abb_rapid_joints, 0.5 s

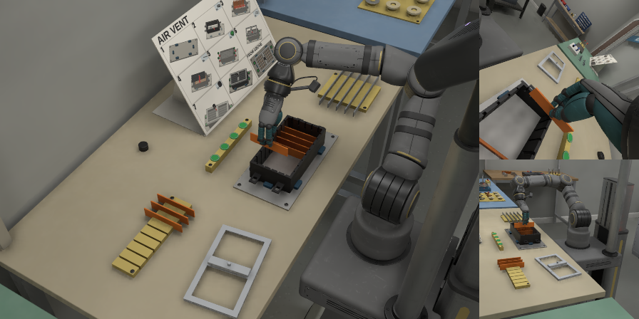R joints 93 55 101 107 -16 78 -78, 375 -38 978, 1 3 -100, 0 100 3, 0, tips 13 34 105, 20 46 105, 5 45 106. Torso joints 473. Base. Camera -81 847 1922, 37 -60 -71, -86 -51 -2
MoveAbsJ [93.4,55.2,100.6,107.1,-16.1,78.4,-78.2], vmax, fine, tool0;
g_MoveTo 0.0;
Set_thumb [12.7,33.8,104.9];
Set_index [20.1,46.4,105.2];
Set_middle [5.0,45.2,105.8];
Set_torso [473.5];
Set_base [0.0,0.0,0.0];

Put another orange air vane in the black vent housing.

MoveAbsJ [100.5,59.0,98.5,108.0,-19.2,82.8,-84.4], vmax, fine, tool0;
g_MoveTo 0.2;
Set_thumb [13.6,39.8,103.4];
Set_index [19.5,43.7,104.3];
Set_middle [4.8,41.7,104.2];
